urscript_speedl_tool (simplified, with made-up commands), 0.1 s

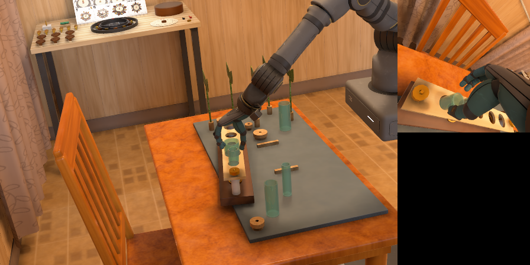R 12 690 1335, 0 100 0, -92 0 39, 42, tips 12 13 104, 18 67 105, 3 67 105. Base. Camera 845, -5 43 90, 99 11 0

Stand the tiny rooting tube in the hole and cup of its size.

speedl(in_tool([-0.011, -0.059, 0.001, 0.00, 0.00, -0.09]), a=5)
rq_move(123)
set_thumb([0.000, 0.000, 0.000])
set_index([0.000, 0.000, 0.000])
set_middle([0.000, -0.011, 0.000])
set_base([0.000, 0.000, 0.00])
